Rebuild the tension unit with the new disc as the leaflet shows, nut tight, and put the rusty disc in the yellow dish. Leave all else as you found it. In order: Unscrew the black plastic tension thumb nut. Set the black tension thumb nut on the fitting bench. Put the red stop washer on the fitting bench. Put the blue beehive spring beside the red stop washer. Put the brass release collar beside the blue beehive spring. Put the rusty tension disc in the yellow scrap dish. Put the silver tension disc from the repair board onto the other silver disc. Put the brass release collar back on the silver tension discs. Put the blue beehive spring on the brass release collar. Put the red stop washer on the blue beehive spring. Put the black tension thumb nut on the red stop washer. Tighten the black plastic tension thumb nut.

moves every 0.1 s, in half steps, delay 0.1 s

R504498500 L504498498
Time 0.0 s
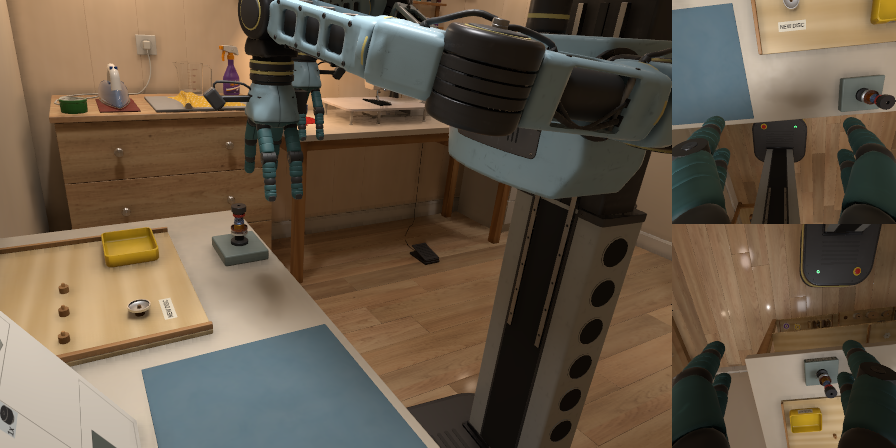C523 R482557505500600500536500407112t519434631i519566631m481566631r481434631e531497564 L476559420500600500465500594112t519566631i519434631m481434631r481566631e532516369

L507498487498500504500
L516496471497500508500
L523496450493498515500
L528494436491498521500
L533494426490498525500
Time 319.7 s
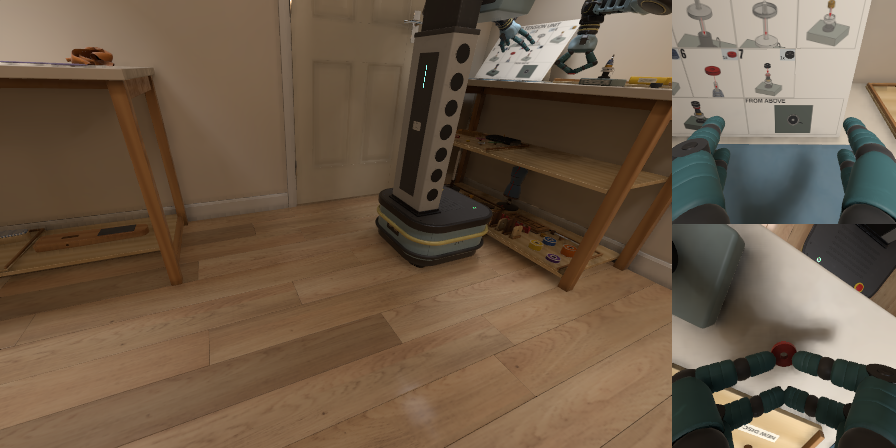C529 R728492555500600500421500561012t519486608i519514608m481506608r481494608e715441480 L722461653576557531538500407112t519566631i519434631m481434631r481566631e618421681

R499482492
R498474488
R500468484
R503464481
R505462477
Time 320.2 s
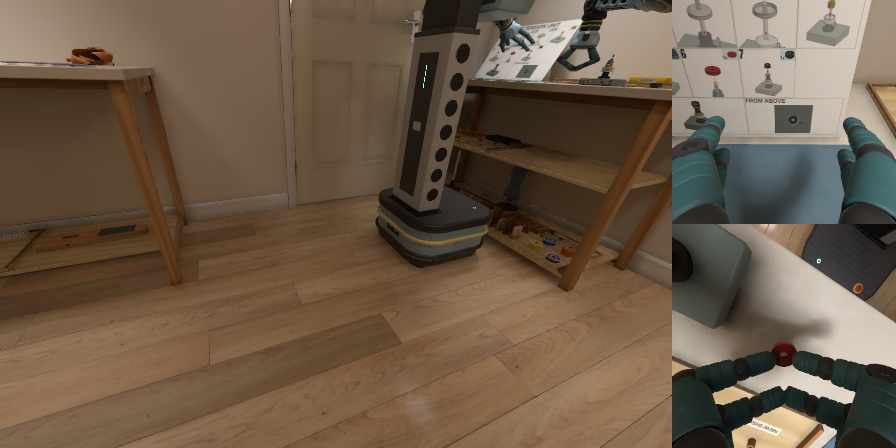C529 R729489554501600500421500561012t519486608i519514608m481506608r481494608e715440478 L722461653576557531538500407112t519566631i519434631m481434631r481566631e618421681

R504460473
R506460469
R505458465
R506456461
R508456454
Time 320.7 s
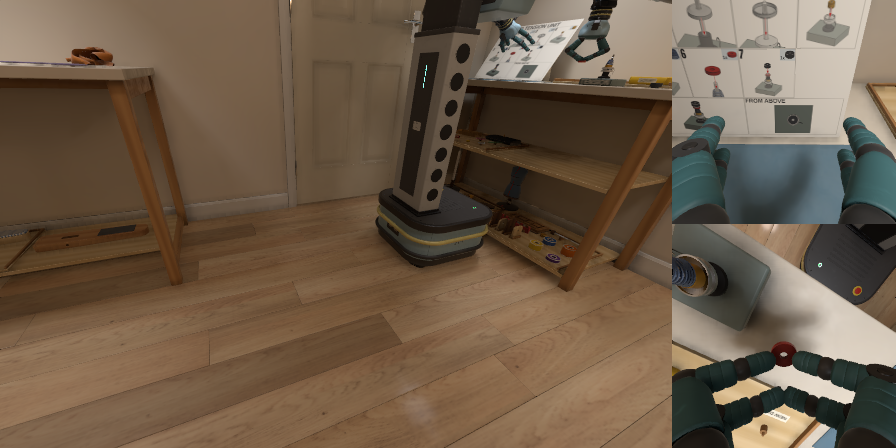C529 R730481549501600500421500561012t519486608i519514608m481506608r481494608e715436474 L722461653576557531538500407112t519566631i519434631m481434631r481566631e618421681

R509460450
R511466448t500502499
R510476446
R510486446
R510492446
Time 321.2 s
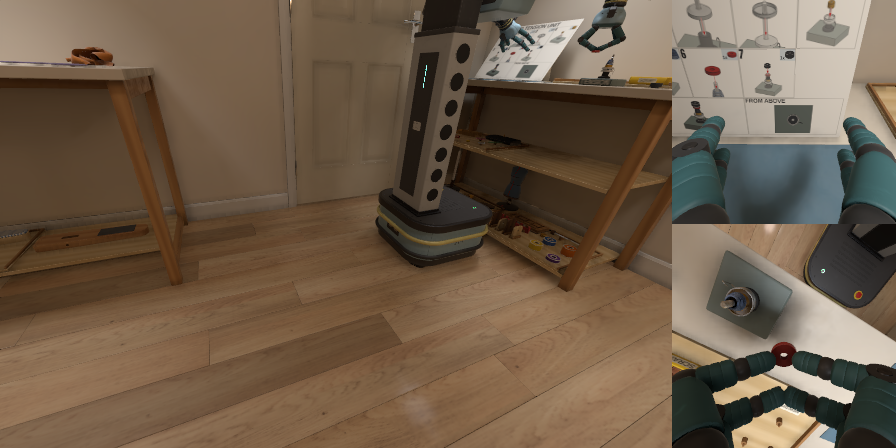C529 R732474540501600500421500561012t519486608i519514608m481506608r481494608e712431466 L722461653576557531538500407112t519566631i519434631m481434631r481566631e618421681

R510496446
R511498450
R512500454
R510502460500500500500
R507504467
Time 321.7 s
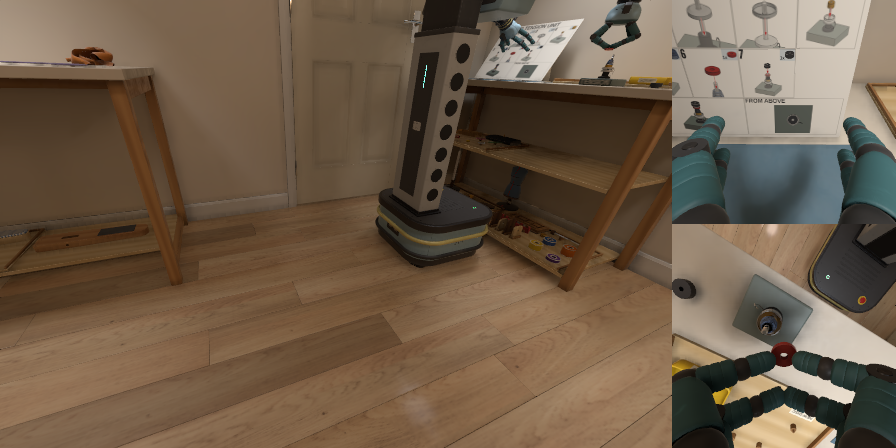C529 R734473530500600500421500561012t519486608i519514608m481506608r481494608e707427458 L722461653576557531538500407112t519566631i519434631m481434631r481566631e618421681

R504506473
R503508479
R500506488
hold
hold
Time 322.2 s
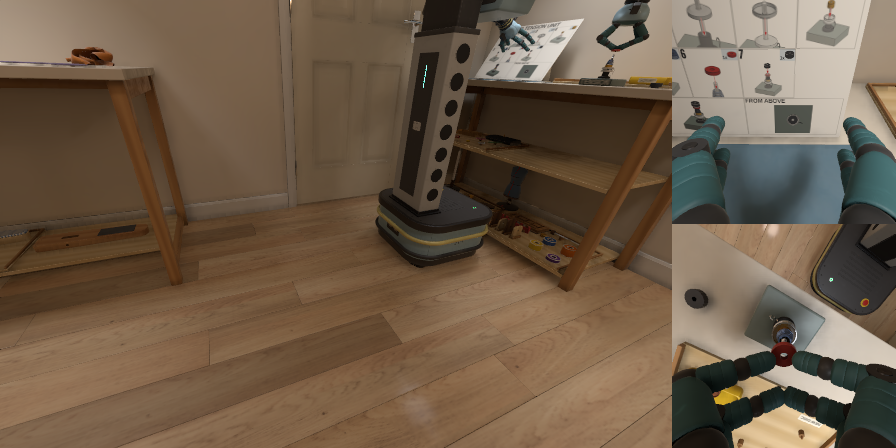C529 R736475525500600500421500561012t519486608i519514608m481506608r481494608e704425455 L722461653576557531538500407112t519566631i519434631m481434631r481566631e619421681

hold
R498502500
R496504501
R496506501
R496504499
hold
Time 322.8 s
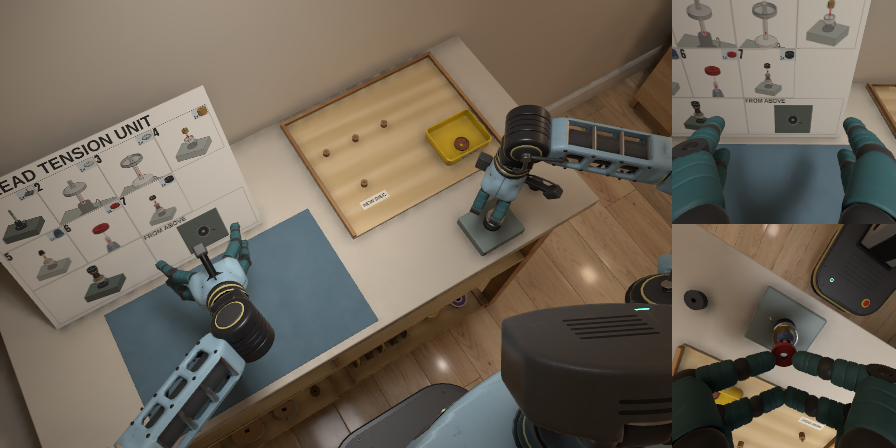C566 R572742375500600500451500413012t519486608i519514608m481506608r481494608e646692354 L447728342458557571586500551112t519566631i519434631m481434631r481566631e435688236

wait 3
R500500498
hold
R498500496
R498502496
hold
R500504498
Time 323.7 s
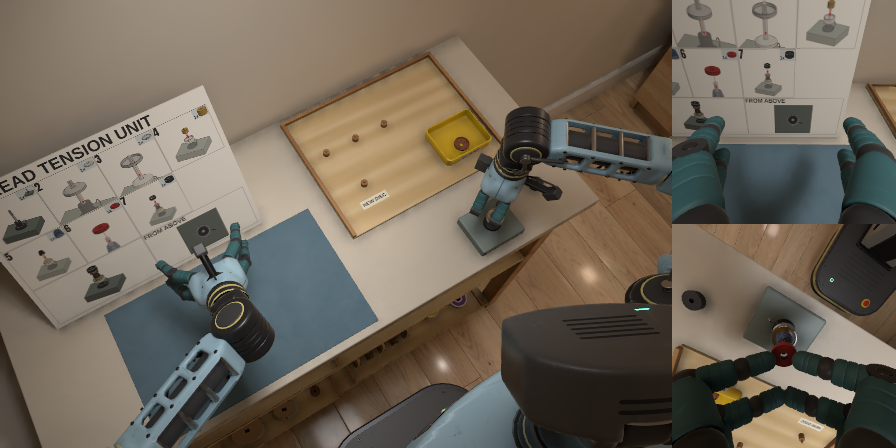C566 R572743375500600500451500413012t519486608i519514608m481506608r481494608e646692354 L447728342458557571586500551112t519566631i519434631m481434631r481566631e435688236

hold
R500502500
R500502498
R500504498
hold
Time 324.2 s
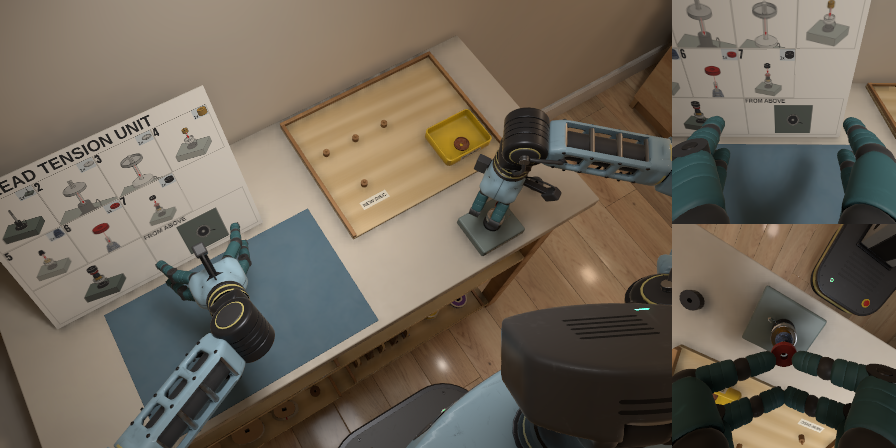C566 R572744375500600500451500413012t519486608i519514608m481506608r481494608e646692354 L447728342458557571586500551112t519566631i519434631m481434631r481566631e435688236

R500504500
R500504500
hold
R500502498
hold
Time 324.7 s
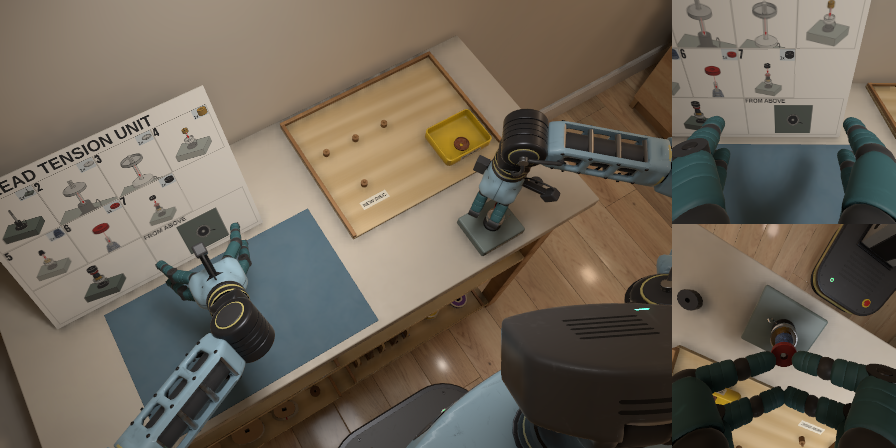C566 R572745375500600500451500413012t519486608i519514608m481506608r481494608e646693354 L447728342458557571586500551112t519566631i519434631m481434631r481566631e435688236

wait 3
R502502498
R502504498
R502506498
R502506500
hold
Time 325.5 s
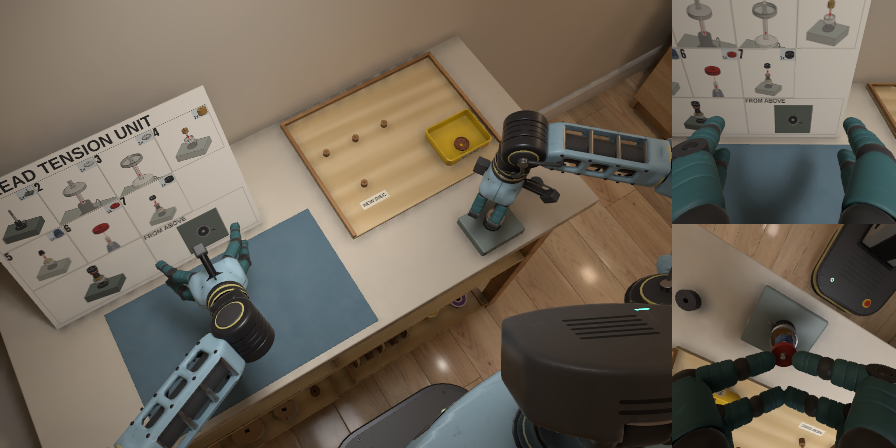C566 R572745375500600500451500413012t519486608i519514608m481506608r481494608e646693354 L447728342458557571586500551112t519566631i519434631m481434631r481566631e435688236

R502506498
R500506498
R500506498
R500504498
R502504498
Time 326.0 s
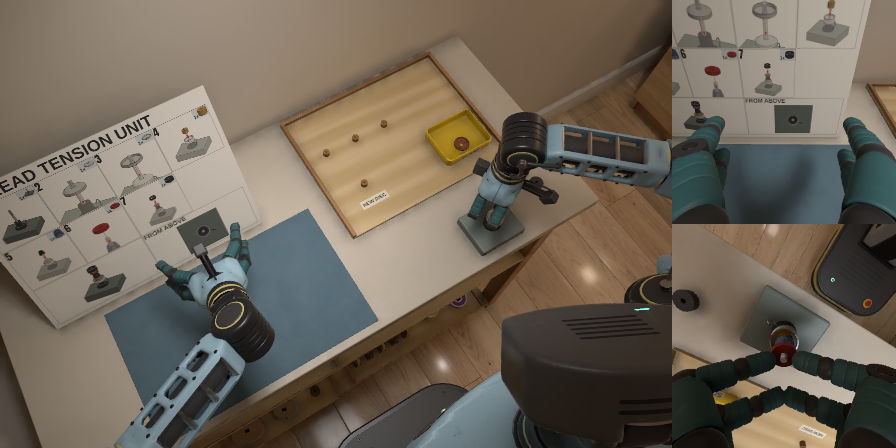C566 R572747375500600500451500413012t519486608i519514608m481506608r481494608e646693354 L447728342458557571586500551112t519566631i519434631m481434631r481566631e435688236

R502504498
hold
R500502498
R500502500
hold
R500500498
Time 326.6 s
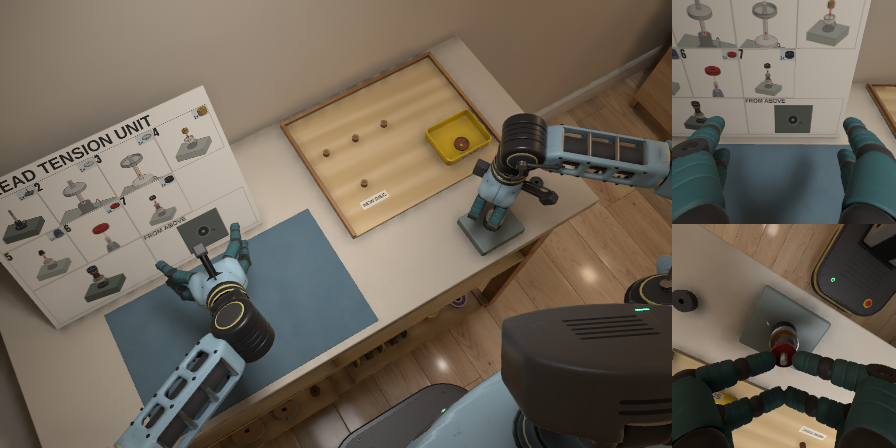C566 R572747375500600500451500413012t519486608i519514608m481506608r481494608e646693354 L447728342458557571586500551112t519566631i519434631m481434631r481566631e435688236

hold
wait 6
Rt500501500i500498499m500498499r500502499
Ri500499500m500499500r500501500
Rt500498500i500502500m500502500r500498500
Rt500496500i500504500m500504500r500496500
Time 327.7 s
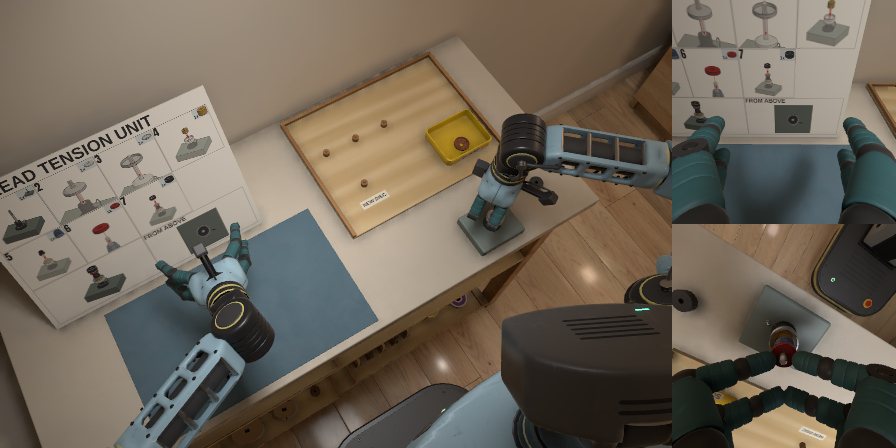C566 R572747375500600500451500413012t519486608i519514608m481506609r481494609e646693354 L447728342458557571586500551112t519566631i519434631m481434631r481566631e435688236

Rt500493500i500507500m500509499r500491499
Rt500490502i500510503m500517501r500483501
R502498498t500493501i500507501
Ri500505501
hold
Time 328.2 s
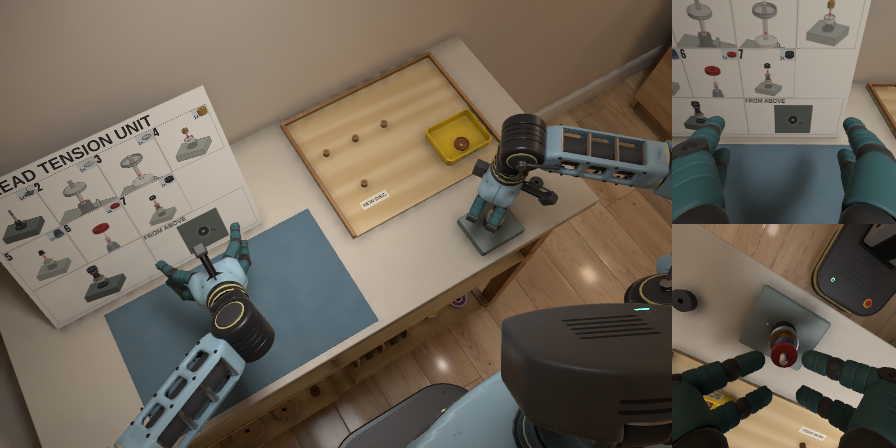C566 R572747375500600500451500413031t519476609i519523610m481521609r481479609e646693354 L447728342458557571586500551112t519566631i519434631m481434631r481566631e435688236

Rt500499500m500502500
hold
hold
R500488498
R500478498
R500468498
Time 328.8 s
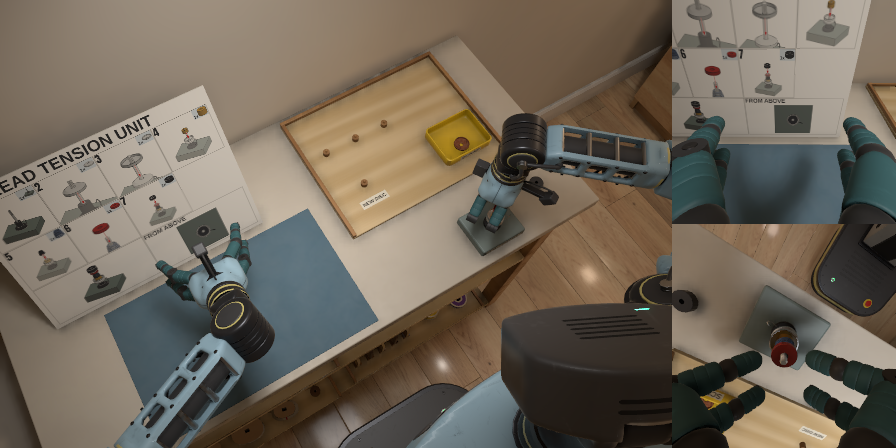C566 R572747375500600500451500413034t519475609i519525610m481525610r481475610e646693354 L447728342458557571586500551112t519566631i519434631m481434631r481566631e435688236

R502462502
R516464514
R530468528
R544480542
R552490550
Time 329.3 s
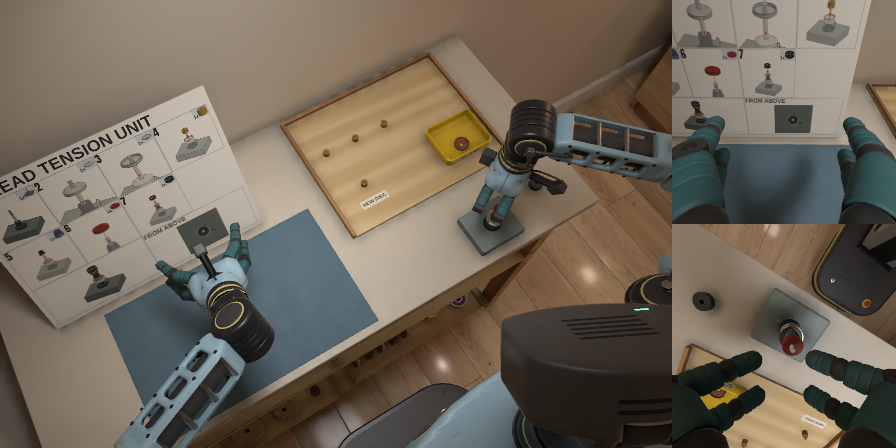C566 R574740377500600500451500413034t519475609i519525610m481525610r481475610e647691354 L447728342458557571586500551112t519566631i519434631m481434631r481566631e435688236

R558502556
R560510558500500500500
R560516558
R556520556
R552520550
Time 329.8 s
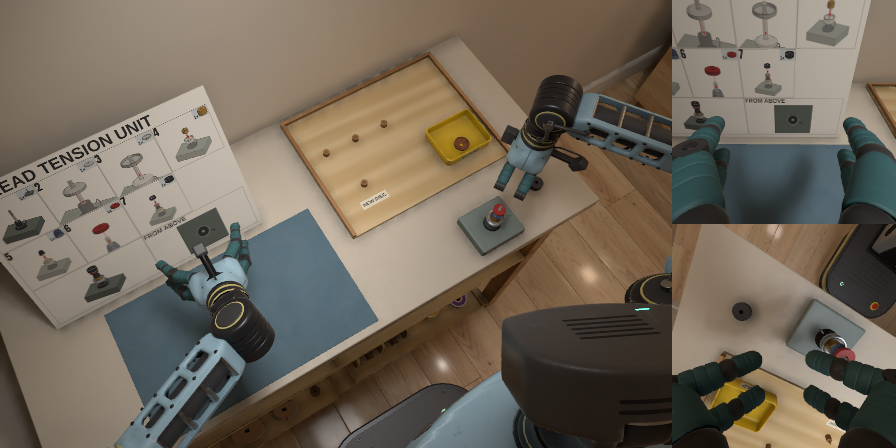C566 R585742388499600499452499412034t519475609i519525610m481525610r481475610e651687350 L447728342458557571586500551112t519566631i519434631m481434631r481566631e435688236

R548522544
R540526536
R534528530
R526528522
R520524516
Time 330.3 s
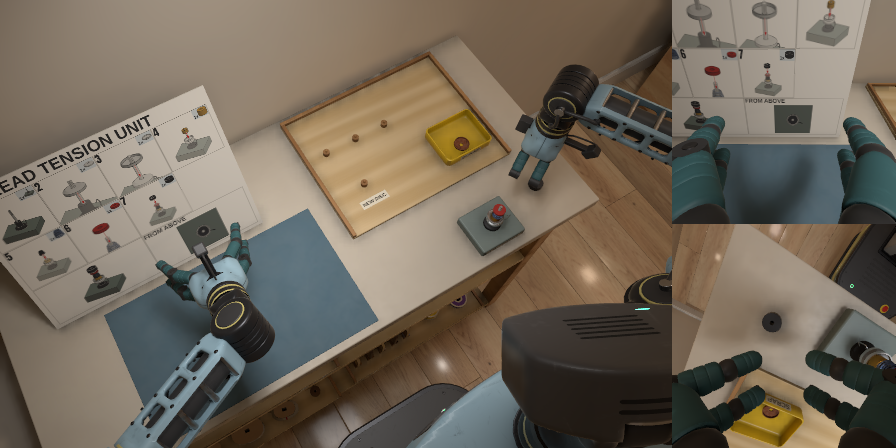C566 R593747397499600499452499413034t519475609i519525610m481525610r481475610e653687349 L447728342458557571586500551112t519566631i519434631m481434631r481566631e435688236

R514516508
R508508504
hold
hold
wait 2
Rt500495507i500505507m500505507r500495507
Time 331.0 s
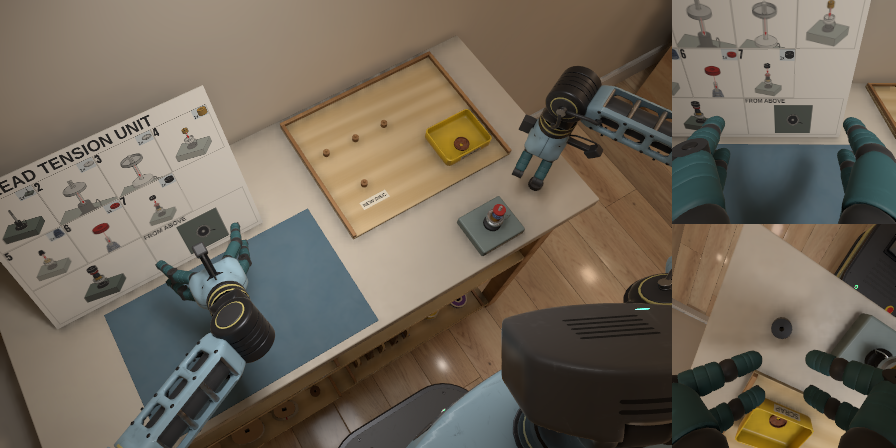C566 R596749399500600500452500413034t519475609i519525610m481525610r481475610e653687349 L447728342458557571586500551112t519566631i519434631m481434631r481566631e435688236

Rt500483517i500518517m500518517r500482517
Rt500470520i500531520m500531520r500468520
Rt500468513i500531514m500531514r500469514
Ri500524506m500524506r500475506
Rt500489500i500513501m500513501r500487501
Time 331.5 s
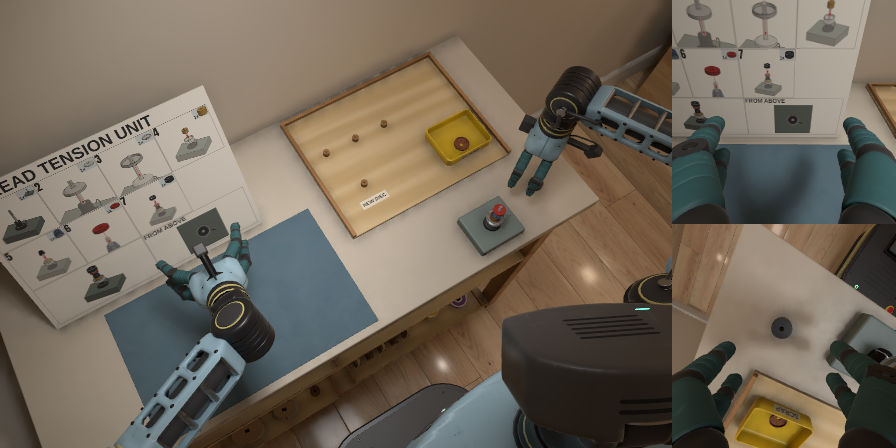C566 R596749399500600500452500413100t519441631i519557631m481557631r481443631e653687349 L447728342458557571586500551112t519566631i519434631m481434631r481566631e435688236

Rt500496500
hold
R500500498t500506500i500494500m500494500r500506500
R500504498t500512500i500488500m500488500r500512500
R498508498t500512500i500489500m500488500r500512500
R498514498t500512500i500489500m500489500r500511500
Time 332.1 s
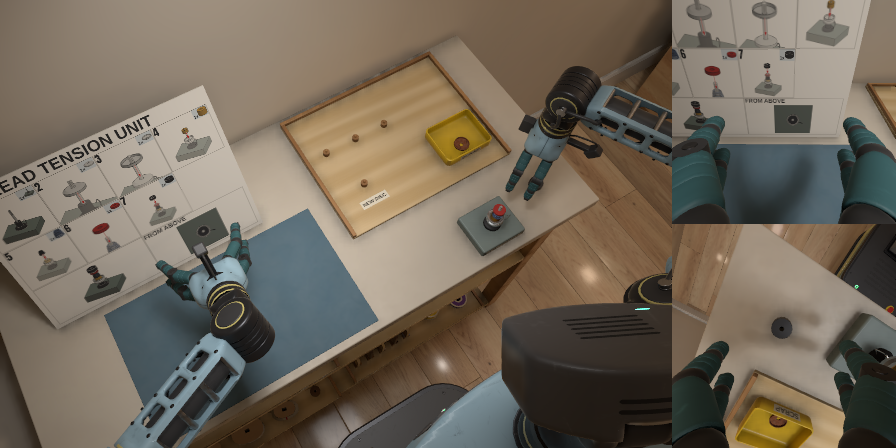C566 R595750399500600500452500413103t519441631i519560632m481560631r481440632e653687349 L447728342458557571586500551112t519566631i519434631m481434631r481566631e435688236

R500518498t500512500i500489500m500489500r500511500
R500522498t500512500i500489500m500489500r500511500
R500524498t500511500i500490500m500489500r500511500
R500526496t500512500i500490500m500489500r500511500
R500524496t500511500i500489500m500489500r500511500
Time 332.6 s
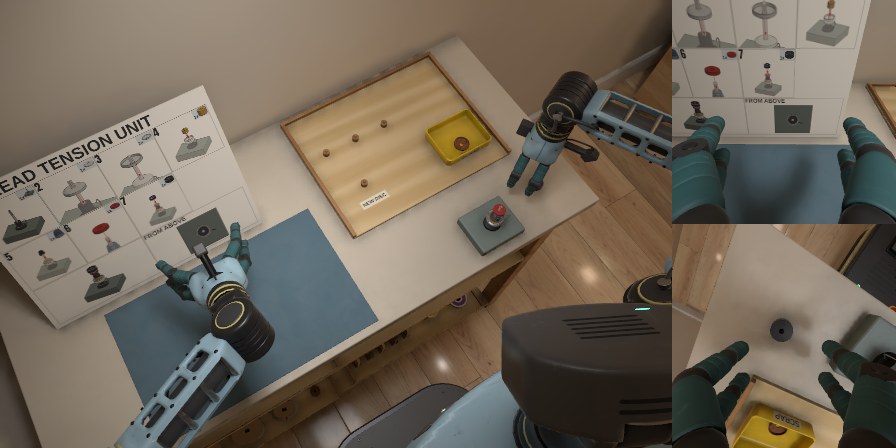C566 R595753399500600500451500413068t519460631i519544632m481543631r481457631e653688349 L447728342458557571586500551112t519566631i519434631m481434631r481566631e435688236

R500518496t500505500i500489500m500489500r500511500
R500512498t500504500i500496500m500495500r500505500
R500508498i500495500m500495500r500505500
Rt500504499i500495499m500496499r500504499
Rt500506499i500490498m500491498r500509498
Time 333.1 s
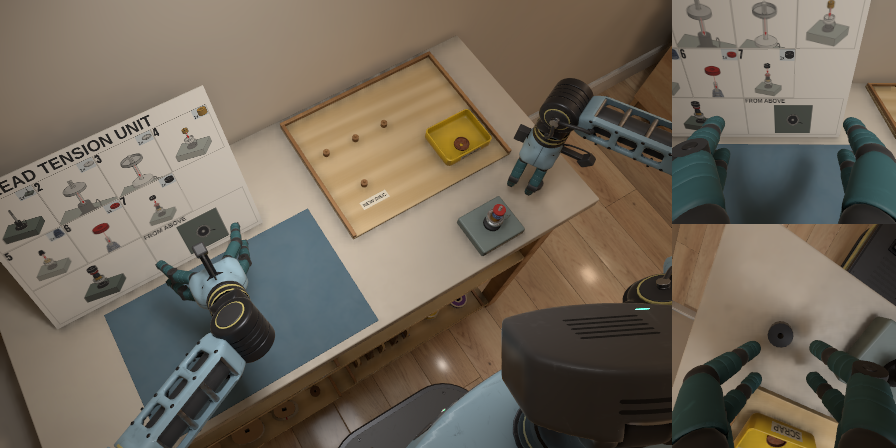C566 R595757399500600500452500413046t519470631i519533632m481531632r481468632e653689349 L447728342458557571586500551112t519566631i519434631m481434631r481566631e435688236

Rt500499500i500498500m500499500r500501500
Rt500498500i500501500
hold
Rt500501500i500500501m500501500r500500501
R504500498i500499500m500499500r500501500
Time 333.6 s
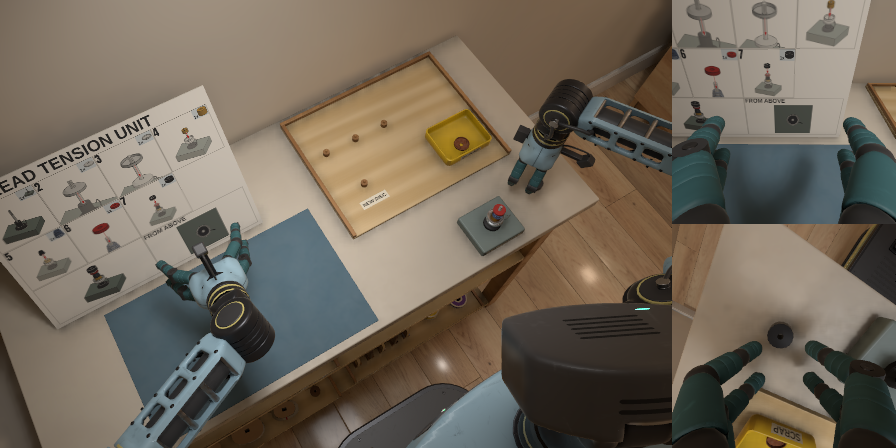C566 R595757398500600500452500413041t519471631i519529631m481528631r481472631e653689349 L447728342458557571586500551112t519566631i519434631m481434631r481566631e435688236

R506502498m500499500
R508506498
R508510498
R508512498
R508512498
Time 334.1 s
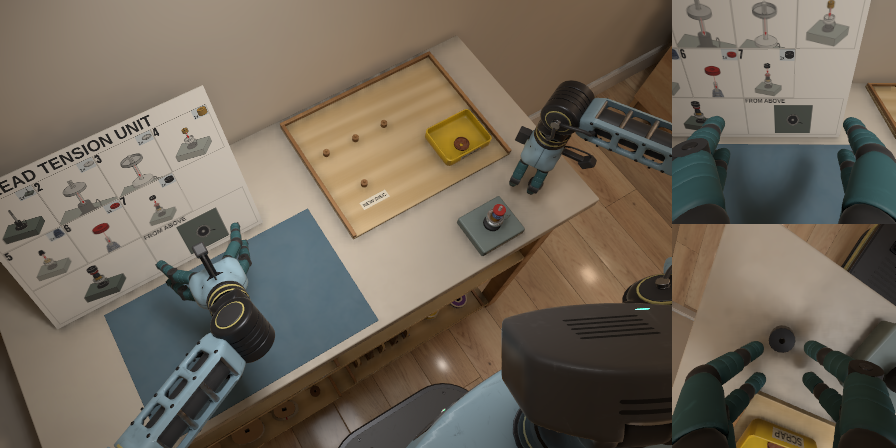C566 R596758398500600500452500413038t519473631i519527631m481527631r481473631e653689349 L447728342458557571586500551112t519566631i519434631m481434631r481566631e435688236

R506512498
R504512498
R502510498
R502508498
hold
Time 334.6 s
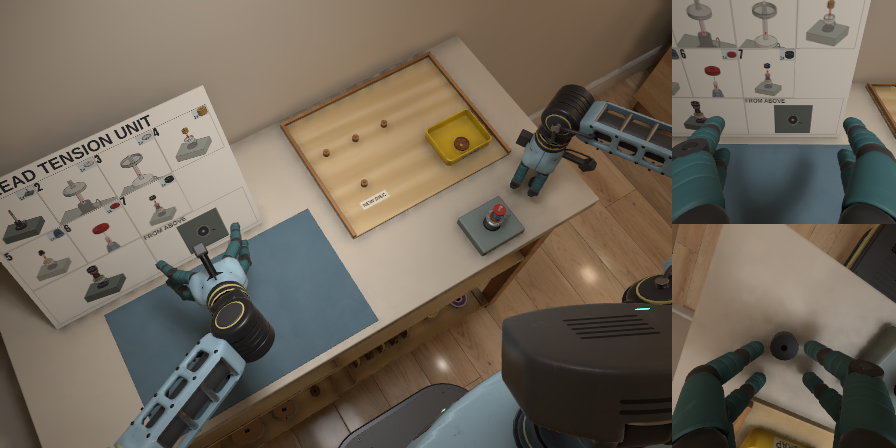C566 R597761398500600500452500413038t519473631i519527631m481527631r481473631e653689348 L447728342458557571586500551112t519566631i519434631m481434631r481566631e435688236

R500502498
hold
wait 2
Rt500505500i500494500m500494500r500506500
R500500498t500511500i500488500m500488500r500512500
R502500496t500509500i500491500m500491500r500509500
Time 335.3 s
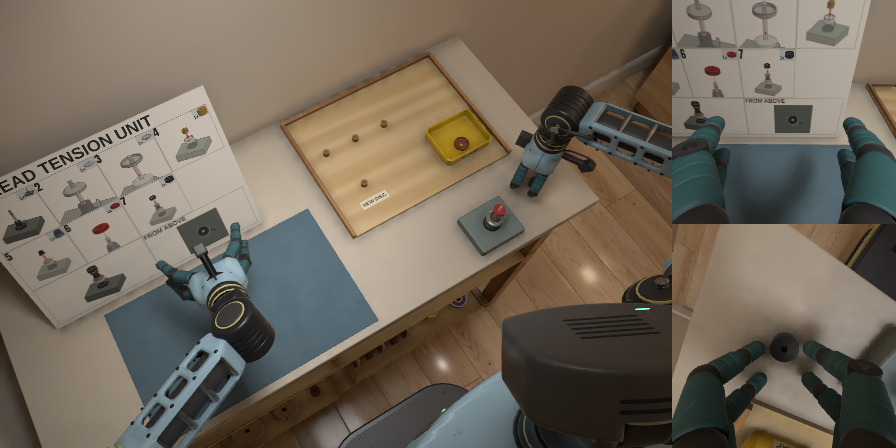C566 R597761398500600500452500413033t519476631i519525631m481525631r481475631e653689348 L447728342458557571586500551112t519566631i519434631m481434631r481566631e435688236

Rt500504499i500493498m500493498r500507498
Rt500508497i500486495m500488495r500513495
Rt500513494i500478490m500481491r500519491
hold
Rt500515495i500477491m500488495r500511495
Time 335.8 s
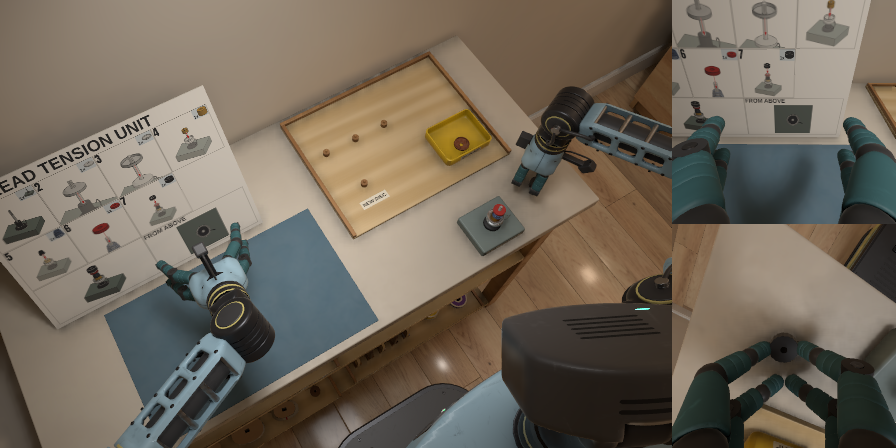C566 R598762398500600500452500413022t519481630i519519631m481506626r481494626e653689348 L447728342458557571586500551112t519566631i519434631m481434631r481566631e435688236

Rm500491497
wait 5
R500496498
R500492498
R498484500
R498476500
R498472500
